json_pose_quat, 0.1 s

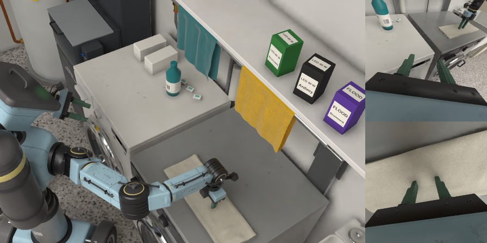R 61 -731 21, 1 0 -100, -72 -69 -1, 44. L 270 -170 148, 17 -88 -45, -99 -15 -7, 58. Camera -727 -746 1422, 63 11 -77, 21 -98 3
{"right": {"position": [0.061, -0.731, 0.021], "rotation": [0.002, -0.919, 0.394, -0.004], "gripper": 0.044}, "left": {"position": [0.270, -0.170, 0.148], "rotation": [0.320, 0.633, -0.568, 0.417], "gripper": 0.058}}

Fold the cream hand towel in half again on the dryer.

{"right": {"position": [0.061, -0.731, 0.018], "gripper": 0.047}, "left": {"position": [0.270, -0.170, 0.147]}}
